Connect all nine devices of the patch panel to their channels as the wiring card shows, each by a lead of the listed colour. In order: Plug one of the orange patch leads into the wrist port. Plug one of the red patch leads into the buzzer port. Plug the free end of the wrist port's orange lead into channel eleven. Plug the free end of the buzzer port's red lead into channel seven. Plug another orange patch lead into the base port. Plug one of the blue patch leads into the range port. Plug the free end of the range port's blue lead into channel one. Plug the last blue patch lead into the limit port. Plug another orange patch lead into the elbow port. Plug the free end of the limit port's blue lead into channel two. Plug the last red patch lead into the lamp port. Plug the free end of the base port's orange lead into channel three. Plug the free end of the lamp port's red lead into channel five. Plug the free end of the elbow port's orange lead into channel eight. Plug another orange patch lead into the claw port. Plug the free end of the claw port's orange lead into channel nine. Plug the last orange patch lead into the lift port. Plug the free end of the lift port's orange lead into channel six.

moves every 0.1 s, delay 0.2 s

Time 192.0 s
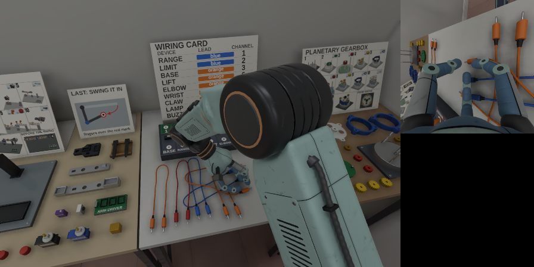C546 R532642332571564469442577526023t500479647i517509646m483509646e521540298

R497500501
hold
hold
hold
R499500496501493499500t500503499i497499499m503498499
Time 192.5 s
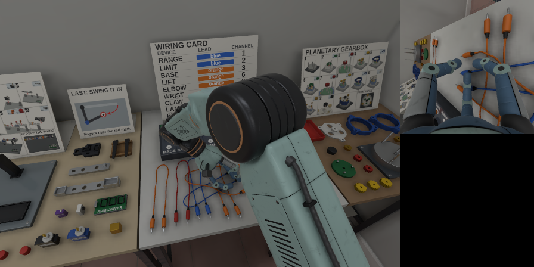C546 R527642334573560468445580524025t500479647i518510646m482511647e517544300

R498500492501486498500t500506498i493496497m507495497
R497500488501480498500t500503499i498499499m503498499
R498500487501477499500t500505498i494497497m506496497
R498500486500475499500t500498501i503502502m497502502
R498500486500475499500
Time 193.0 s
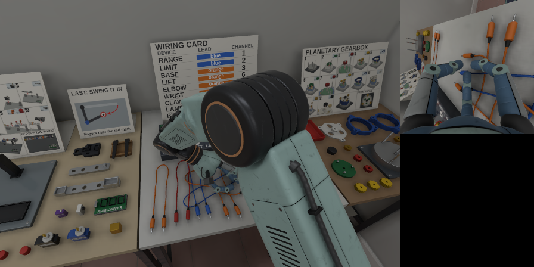C546 R527642331579559483443581515016t500483645i513508645m487507645e515541296

R498500486500475500500
R499500486499476501500
R499500488498479501500
R499500490498483501500
R499500495499491501500
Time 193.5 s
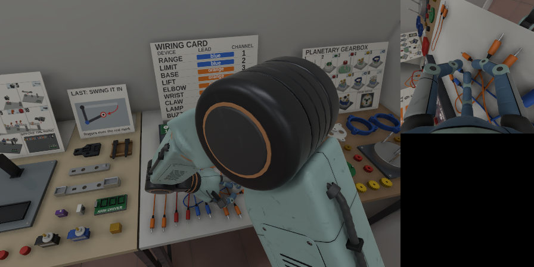C546 R526642325578559521443581487021t500481646i516509646m484509647e515531284

hold
R500500500
R500500500500500500500
hold
hold
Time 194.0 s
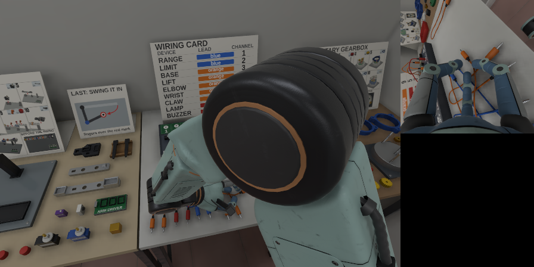C546 R525642322573560532445580476021t500481646i516510646m484509647e516528280

R509501505499500501500
R519503510499500503500
R522504511499500504500
R520504510499500503500
R514507507
R507510504
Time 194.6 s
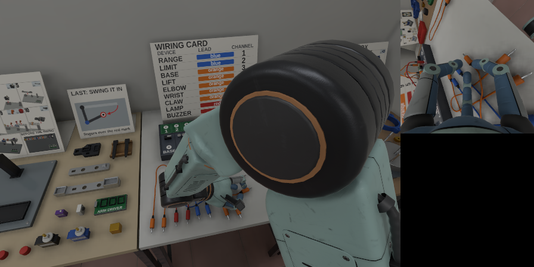C546 R531643326571563531442578475021t500481646i516510646m484509647e520527281

R503510502
R501507501
R501504500
R501503500i501503501
R501503500m499504500
